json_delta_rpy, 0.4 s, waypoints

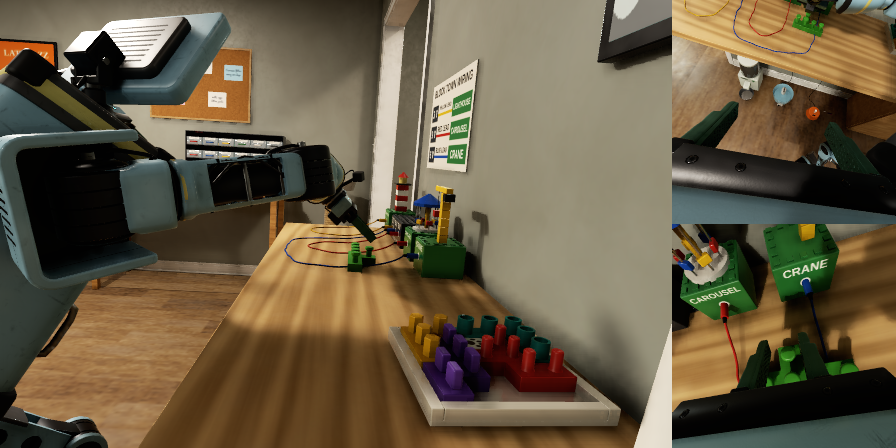R 736 -163 75, 50 -52 -69, -72 -70 0, 36. L 318 251 263, 56 -46 -69, -64 -77 0, 110. Base. Camera -71 -847 269, 70 70 -16, 71 -70 6

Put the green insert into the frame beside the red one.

{"right": {"position": {"x": 2.3, "y": 2.2, "z": -6.5}, "rotation": {"roll": -0.1, "pitch": 0.0, "yaw": -0.5}}, "left": {"position": {"x": -0.1, "y": -0.5, "z": 0.2}}}
